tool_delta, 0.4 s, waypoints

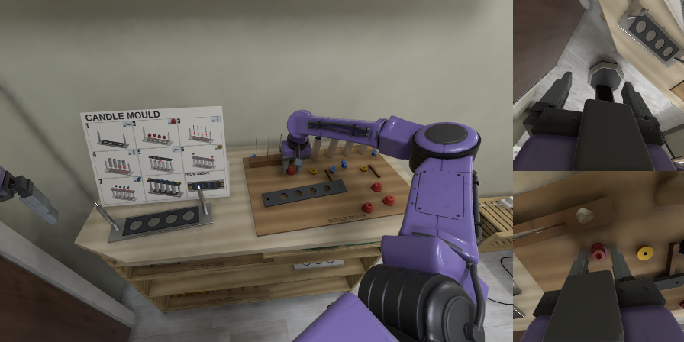R 131 542 589, -1 99 14, 99 0 10, 44. L -412 320 195, 0 100 0, 83 0 56, 94. Base. Head -34 43. Camera 1426, 0 69 73, 100 0 0

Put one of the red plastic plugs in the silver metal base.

R499500501500500499460 L500500500 B500500500
